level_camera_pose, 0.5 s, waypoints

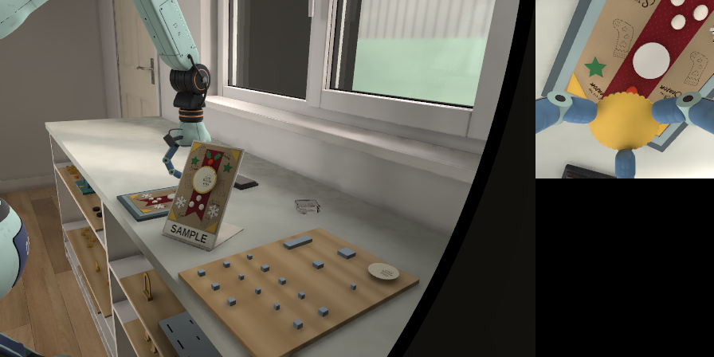R -184 316 957, 0 100 0, -59 0 81, 49, tips 0 -33 135, 28 16 135, -28 17 135. Base. Camera 373, 1 31 95, 100 -4 0
R454579489500600500441500581049t500500500i500500500m500500500 B500500500

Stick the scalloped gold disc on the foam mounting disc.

R443587483500600500441500581034t500502499i498499499m503498499
